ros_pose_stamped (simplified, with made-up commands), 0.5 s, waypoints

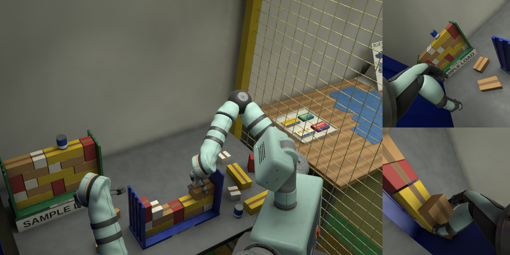R 387 -142 125, -32 -15 -93, 80 -57 -18, 46, tips 12 10 105, 17 68 105, 3 68 105. L 598 260 277, 0 -2 -100, -91 42 -1, 63, tips 13 -2 105, 18 -77 105, 3 -77 105. Base. Camera 11 903 1188, 31 -75 -58, -91 -42 5
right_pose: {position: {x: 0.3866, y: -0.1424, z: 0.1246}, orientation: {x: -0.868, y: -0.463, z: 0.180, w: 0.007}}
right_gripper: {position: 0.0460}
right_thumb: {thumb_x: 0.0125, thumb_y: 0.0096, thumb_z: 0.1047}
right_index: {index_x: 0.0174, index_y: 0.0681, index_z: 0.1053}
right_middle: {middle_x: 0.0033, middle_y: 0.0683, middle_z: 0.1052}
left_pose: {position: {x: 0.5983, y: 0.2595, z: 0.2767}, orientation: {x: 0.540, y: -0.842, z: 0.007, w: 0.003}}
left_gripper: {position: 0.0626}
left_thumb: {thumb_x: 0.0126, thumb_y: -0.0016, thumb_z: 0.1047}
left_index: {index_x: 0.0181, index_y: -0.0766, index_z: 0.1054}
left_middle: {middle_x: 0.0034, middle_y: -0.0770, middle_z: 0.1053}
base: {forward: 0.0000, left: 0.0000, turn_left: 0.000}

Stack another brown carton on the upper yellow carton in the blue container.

right_pose: {position: {x: 0.3857, y: -0.1446, z: 0.1187}, orientation: {x: -0.868, y: -0.463, z: 0.181, w: 0.007}}
right_gripper: {position: 0.0512}
right_thumb: {thumb_x: 0.0127, thumb_y: 0.0064, thumb_z: 0.1047}
right_index: {index_x: 0.0175, index_y: 0.0712, index_z: 0.1053}
right_middle: {middle_x: 0.0036, middle_y: 0.0717, middle_z: 0.1054}
left_pose: {position: {x: 0.5984, y: 0.2595, z: 0.2766}, orientation: {x: 0.540, y: -0.842, z: 0.007, w: 0.002}}
left_gripper: {position: 0.0630}
left_index: {index_x: 0.0181, index_y: -0.0767, index_z: 0.1054}
left_middle: {middle_x: 0.0034, middle_y: -0.0771, middle_z: 0.1053}
